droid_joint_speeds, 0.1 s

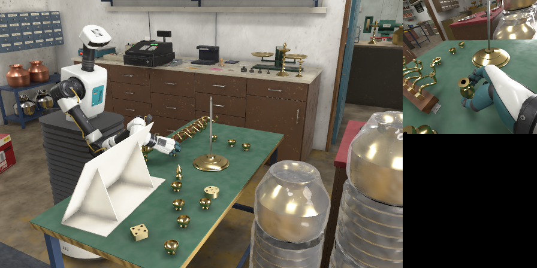R joints 40 -5 103 38 -88 22, 606 -31 41, -11 74 -67, 99 16 0, 36, tips 15 20 124, 24 71 126, 6 70 125, -10 40 66, -21 39 60. Torso joints 155. Base. Camera 1432 -1378 740, -41 83 -37, 90 44 -1

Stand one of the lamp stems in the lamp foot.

[0.00, 0.00, 0.00, 0.00, 0.00, 0.00, 0.67, 0.000, -0.016, 0.001, 0.000, 0.000, 0.000, 0.000, -0.023, 0.000, 0.000, 0.000, 0.000, 0.000, 0.000, 0.000, 0.000, 0.000, 0.000, 0.00]
